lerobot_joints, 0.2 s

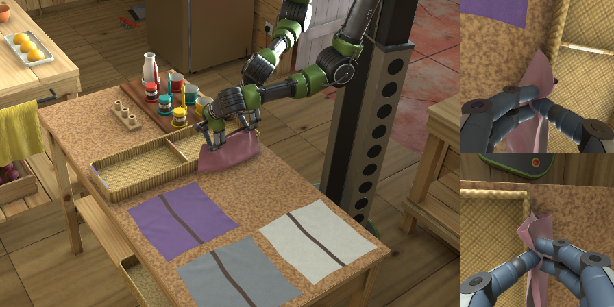R joints -47 8 80 -27 -98 -66, 399 76 102, -3 21 -98, -38 90 20, 0, tips 0 -5 142, 12 6 144, -12 7 145. L joints 0 10 76 45 -72 101, 552 137 103, 4 -9 -100, 34 -93 10, 0, tips 0 4 141, 12 -7 144, -12 -7 144. Torso joints 806. Base. Camera 1007 1490 1183, -28 -74 -61, -94 34 3
{"right_j1.pos": -46.6, "right_j2.pos": 8.1, "right_j3.pos": 80.5, "right_j4.pos": -27.0, "right_j5.pos": -97.5, "right_j6.pos": -66.2, "right_grip.pos": 0, "right_thumb_x.pos": 0.0, "right_thumb_y.pos": -5.1, "right_thumb_z.pos": 142.0, "right_index_x.pos": 11.5, "right_index_y.pos": 5.9, "right_index_z.pos": 144.3, "right_middle_x.pos": -11.5, "right_middle_y.pos": 6.6, "right_middle_z.pos": 144.6, "left_j1.pos": 0.2, "left_j2.pos": 9.5, "left_j3.pos": 75.9, "left_j4.pos": 44.8, "left_j5.pos": -72.4, "left_j6.pos": 100.9, "left_grip.pos": 0, "left_thumb_x.pos": 0.0, "left_thumb_y.pos": 4.0, "left_thumb_z.pos": 141.3, "left_index_x.pos": 11.5, "left_index_y.pos": -7.1, "left_index_z.pos": 144.1, "left_middle_x.pos": -11.5, "left_middle_y.pos": -7.1, "left_middle_z.pos": 144.3, "t1.pos": 805.6, "forward.pos": 0.0, "left.pos": 0.0, "turn_left.pos": 0.0}

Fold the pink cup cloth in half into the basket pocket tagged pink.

{"right_j1.pos": -44.5, "right_j2.pos": 7.9, "right_j3.pos": 77.9, "right_j4.pos": -27.7, "right_j5.pos": -96.0, "right_j6.pos": -66.0, "right_grip.pos": 0, "right_thumb_x.pos": 0.0, "right_thumb_y.pos": 7.5, "right_thumb_z.pos": 135.6, "right_index_x.pos": 11.5, "right_index_y.pos": -5.2, "right_index_z.pos": 139.1, "right_middle_x.pos": -11.5, "right_middle_y.pos": -4.2, "right_middle_z.pos": 140.0, "left_j1.pos": -2.9, "left_j2.pos": 11.7, "left_j3.pos": 70.1, "left_j4.pos": 45.7, "left_j5.pos": -68.4, "left_j6.pos": 99.0, "left_grip.pos": 0, "left_thumb_x.pos": 0.0, "left_thumb_y.pos": -7.7, "left_thumb_z.pos": 135.2, "left_index_x.pos": 11.5, "left_index_y.pos": 2.3, "left_index_z.pos": 139.7, "left_middle_x.pos": -11.5, "left_middle_y.pos": 3.8, "left_middle_z.pos": 139.3, "t1.pos": 805.6, "forward.pos": 0.0, "left.pos": 0.0, "turn_left.pos": 0.0}
